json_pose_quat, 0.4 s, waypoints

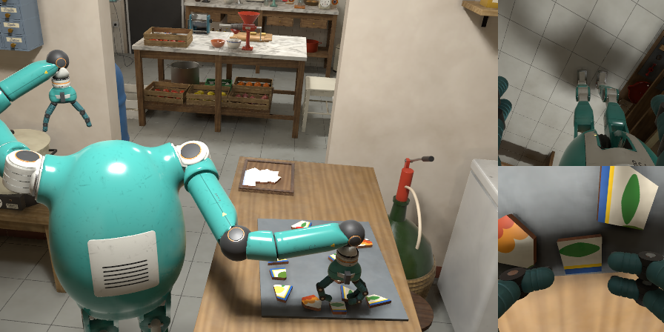R -411 -569 44, 0 0 -100, -33 -94 0, 44, tips 0 -31 130, 12 30 131, -12 30 130. L 420 128 314, 0 0 -100, 0 -100 0, 126, tips 0 75 145, 12 -74 147, -12 -74 147. Base. Camera -1276 41 993, 83 -30 -46, -32 -95 4
{"right": {"position": [-0.411, -0.569, 0.044], "rotation": [0.000, 0.986, -0.168, -0.002], "gripper": 0.044, "thumb": [0.000, -0.031, 0.130], "index": [0.012, 0.030, 0.131], "middle": [-0.012, 0.030, 0.130]}, "left": {"position": [0.420, 0.128, 0.314], "rotation": [0.001, -1.000, 0.000, 0.000], "gripper": 0.126, "thumb": [0.000, 0.075, 0.145], "index": [0.012, -0.074, 0.147], "middle": [-0.012, -0.074, 0.147]}, "base": [0.000, 0.000, 0.000]}

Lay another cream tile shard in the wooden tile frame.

{"right": {"position": [-0.408, -0.570, 0.020], "rotation": [0.001, 0.987, -0.162, -0.002], "thumb": [0.000, -0.032, 0.130]}, "left": {"position": [0.421, 0.128, 0.314]}}
